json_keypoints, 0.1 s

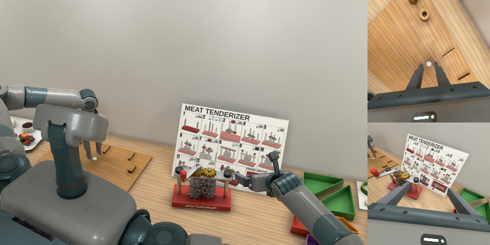R 608 -272 228, 65 53 -54, 63 -78 0, 128. L 583 419 50, 0 0 -100, 94 -34 0, 36. Base. Camera -460 -565 1169, 73 39 -57, 49 -87 2
{"right": {"points": [530.1, -335.7, 293.3, 561.7, -214.8, 228.0, 654.9, -329.8, 228.0]}, "left": {"points": [583.2, 419.2, 169.5, 609.8, 409.6, 49.6, 557.1, 428.6, 49.5]}, "base": [0.0, 0.0, 0.000]}

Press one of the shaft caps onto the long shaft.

{"right": {"points": [530.0, -335.8, 293.3, 561.6, -214.9, 228.1, 654.8, -329.9, 228.0]}, "left": {"points": [584.2, 419.2, 162.6, 610.8, 409.6, 42.7, 558.1, 428.6, 42.5]}}
